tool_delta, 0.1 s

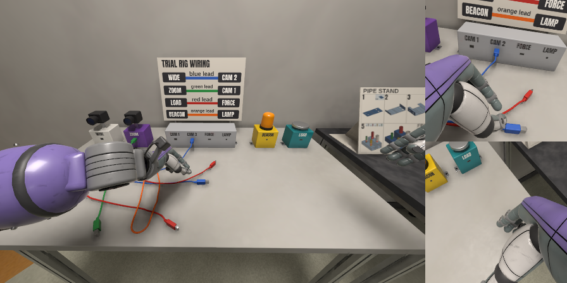R 347 149 213, -66 75 5, 62 50 60, 96, tips 15 -12 123, 21 106 124, 4 106 125, -13 107 122. L -79 300 328, 59 77 23, 36 0 -93, 0, tips 15 -36 123, 16 -57 123, 6 -44 73, -10 -40 65. Base. Camera 391, 0 52 85, 100 0 0

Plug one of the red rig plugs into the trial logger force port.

R500500500500500500500i500500500r500500500 L472521484480501522506t500504502i499495502m500500500r500500501 B500500500
